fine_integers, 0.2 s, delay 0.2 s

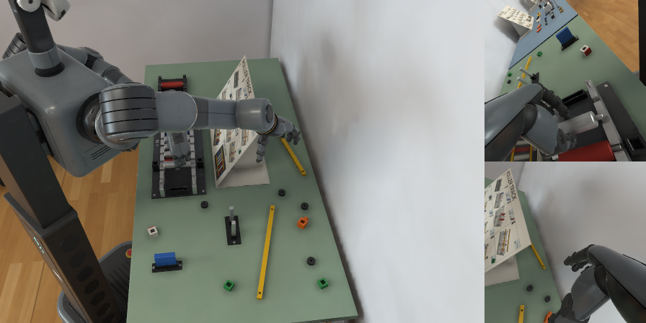R 409 -426 1093, 0 0 -100, 100 0 0, 96, tips 17 -13 122, 29 106 123, 6 107 125, -18 107 121. L 323 -91 856, 10 11 -99, 44 89 14, 9, tips 17 -29 123, 25 -63 125, 6 -45 63, -14 -43 57. Base. Camera -292 -929 1932, 52 46 -72, 67 -74 1
40913,-42647,109268,22201,22217,-24,9600,1684,-1271,12193,2906,10598,12349,560,10701,12461,-1797,10681,12108,32299,-9149,85584,6978,29840,1962,866,1675,-2891,12315,2495,-6297,12484,560,-4517,6303,-1354,-4269,5653,0,0,0

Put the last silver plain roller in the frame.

40905,-42589,109294,22199,22218,-19,9600,1682,-1267,12195,2905,10593,12350,560,10697,12462,-1797,10676,12109,32266,-9092,85114,6945,29856,1918,0,2129,-4795,11710,2296,-4403,11769,560,-4525,6305,-1344,-4273,5645,3,2,5
